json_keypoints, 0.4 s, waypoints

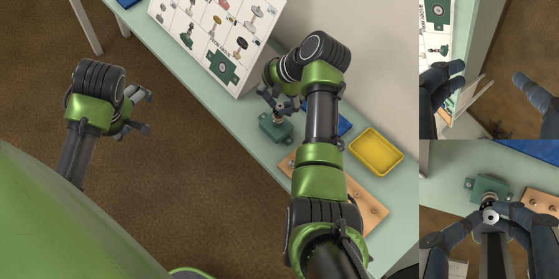R 577 26 1002, 1 -2 -100, 4 -100 2, 10, tips 0 -15 144, 12 13 145, -12 12 145. L 393 299 1046, 57 7 -82, -82 10 -56, 60, tips 0 39 146, 12 -38 146, -12 -38 146. Base. Camera 71 -118 1867, 36 26 -89, 47 -88 -6
{"right": {"points": [576.5, 27.7, 1121.8, 576.8, 40.9, 1001.5, 578.1, 10.6, 1002.0], "thumb": [0.0, -14.7, 144.2], "index": [11.5, 13.2, 145.4], "middle": [-11.5, 12.2, 145.2]}, "left": {"points": [325.6, 290.0, 1144.7, 360.6, 302.9, 1023.8, 426.4, 294.9, 1068.4], "thumb": [0.0, 39.1, 145.5], "index": [11.5, -37.9, 146.2], "middle": [-11.5, -37.9, 146.2]}, "base": [0.0, 0.0, 0.000]}

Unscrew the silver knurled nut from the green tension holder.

{"right": {"points": [575.7, 25.1, 1123.0, 567.8, 30.6, 1003.0, 584.4, 19.4, 1003.0], "thumb": [0.0, -3.5, 139.2], "index": [11.5, 5.3, 142.4], "middle": [-11.5, 4.2, 142.3]}, "left": {"points": [325.2, 289.7, 1144.7, 360.2, 302.7, 1023.8, 426.3, 294.6, 1068.7], "thumb": [0.0, 39.6, 145.5], "index": [11.5, -38.9, 146.6], "middle": [-11.5, -38.9, 146.6]}, "base": [0.1, 0.0, 0.000]}
